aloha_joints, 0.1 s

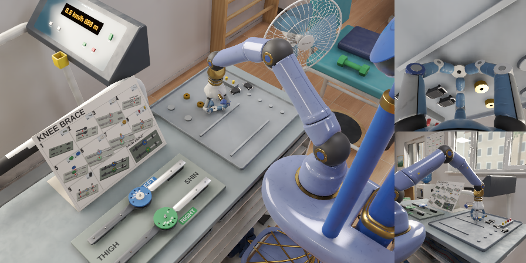R joints 11 48 1 82 -1 50 -40, 597 -99 9, 1 1 -100, 86 50 1, 23, tips 0 -21 132, 16 9 132, -17 10 132. Torso joints 538. Base. Camera -133 888 1138, 44 -53 -72, -76 -65 1
[0.200, 0.830, 0.023, 1.433, -0.014, 0.875, -0.703, 0.16, 0.000, -0.021, 0.132, 0.016, 0.009, 0.132, -0.017, 0.010, 0.132, 0.538, 0.000, 0.000, 0.000]

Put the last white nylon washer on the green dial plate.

[0.200, 0.819, 0.024, 1.433, -0.014, 0.887, -0.703, 0.06, 0.000, -0.018, 0.131, 0.012, 0.006, 0.130, -0.012, 0.007, 0.130, 0.538, 0.000, 0.000, 0.000]
